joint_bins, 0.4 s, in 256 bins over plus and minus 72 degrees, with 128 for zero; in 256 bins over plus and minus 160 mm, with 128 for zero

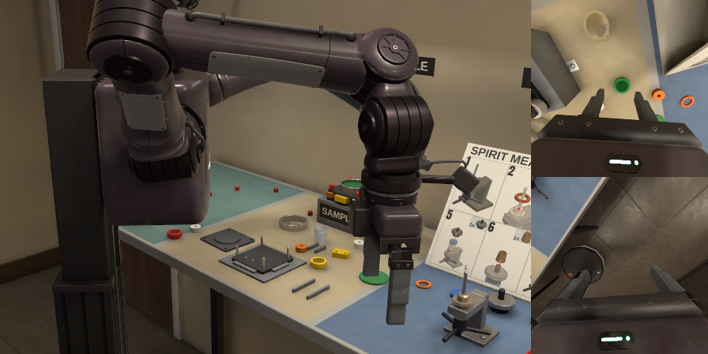R joints 7 131 -11 105 -77 39 103, 362 -495 1120, 0 0 -100, 0 -100 0, 110. L joints 108 23 -125 79 -65 21 -16, 567 162 925, 0 1 -100, 31 -95 -1, 54. Torso joints 729. Base. Camera 166 -1159 1485, 7 95 -31, 100 -7 1

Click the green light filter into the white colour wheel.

128 128 128 128 128 128 128 255 124 126 126 125 131 127 128 126 128 128 128 128
